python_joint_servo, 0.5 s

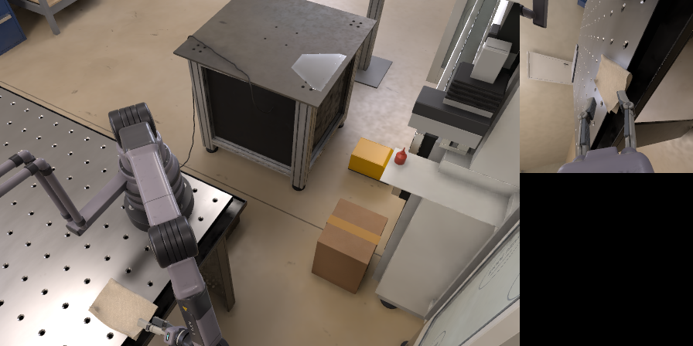R joints 37 83 71 -35 90 40, 221 -307 42, -94 -2 -35, 28 57 -77, 36. Camera 631 -466 1043, -32 54 -78, 87 49 -1
arm.servo_j([0.641, 1.453, 1.245, -0.611, 1.569, 0.700])
arm.gripper.move(0.036)

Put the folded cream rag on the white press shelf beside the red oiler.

arm.servo_j([0.626, 1.582, 1.067, -0.622, 1.699, 1.040])
